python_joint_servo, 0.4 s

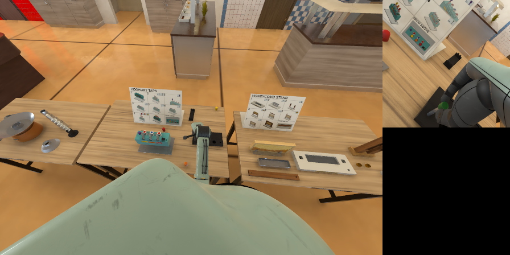R joints -50 6 104 6 -74 -9, 391 432 100, 0 0 -100, 51 86 0, 5, tips 19 37 148, 21 70 150, 8 53 90, -13 48 80. Torso joints 733. Base. Head 53 55. Camera 73 58 902, 34 46 -82, 80 -60 0
arm.servo_j([-0.872, 0.102, 1.823, 0.105, -1.284, -0.159])
arm.gripper.move(0.005)
arm.move_thumb(0.019, 0.037, 0.148)
arm.move_index(0.021, 0.070, 0.150)
arm.move_middle(0.008, 0.053, 0.090)
arm.move_ring(-0.013, 0.048, 0.080)
torso.move(0.733)
base.move(0.000, 0.000, 0.000)
head.move(0.926, 0.960)

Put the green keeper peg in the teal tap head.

arm.servo_j([-0.873, 0.113, 1.864, 0.102, -1.335, -0.152])
arm.gripper.move(0.000)
arm.move_thumb(0.021, 0.050, 0.145)
arm.move_index(0.024, 0.057, 0.146)
arm.move_middle(0.008, 0.052, 0.086)
arm.move_ring(-0.013, 0.048, 0.076)
base.move(0.000, 0.000, 0.001)
head.move(0.924, 0.960)
